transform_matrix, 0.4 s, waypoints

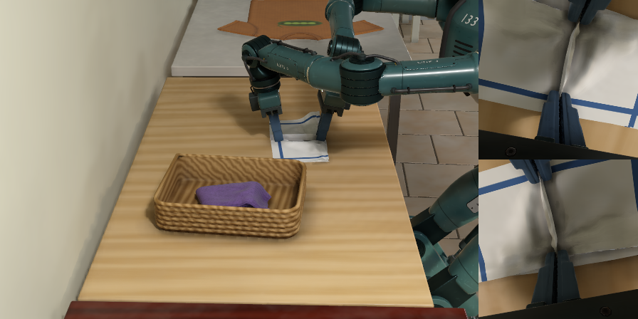R 423 23 15, 22 2 -98, 6 -100 -1, 2. L 524 27 15, -21 -2 -98, -6 100 0, 2. Base. Camera 507 1676 758, 6 -90 -44, -100 -6 -2
right matrix: 0.974 0.062 0.216 0.423 0.060 -0.998 0.019 0.023 0.217 -0.005 -0.976 0.015; gripper: 0.002
left matrix: -0.976 -0.059 -0.209 0.524 -0.057 0.998 -0.015 0.027 0.210 -0.003 -0.978 0.015; gripper: 0.002
base: 0.000 0.000 0.000

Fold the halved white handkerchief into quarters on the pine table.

right matrix: 0.975 0.063 0.214 0.423 0.061 -0.998 0.016 0.022 0.214 -0.003 -0.977 0.027; gripper: 0.000
left matrix: -0.976 -0.060 -0.211 0.524 -0.058 0.998 -0.014 0.028 0.212 -0.002 -0.977 0.028; gripper: 0.001
